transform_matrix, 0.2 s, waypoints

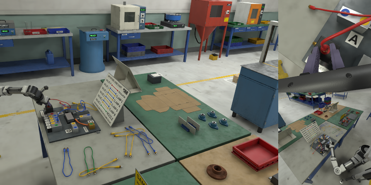R 718 234 87, 40 47 -79, 77 -64 0, 24. Base. Camera 759 -1545 1003, 34 84 -43, 93 -35 5
matrix: 0.504 0.766 0.400 0.718 0.603 -0.643 0.472 0.234 0.619 0.003 -0.786 0.087; gripper: 0.024
base: 0.000 0.000 0.000

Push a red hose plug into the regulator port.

matrix: 0.504 0.765 0.401 0.718 0.602 -0.644 0.473 0.233 0.620 0.003 -0.785 0.086; gripper: 0.026
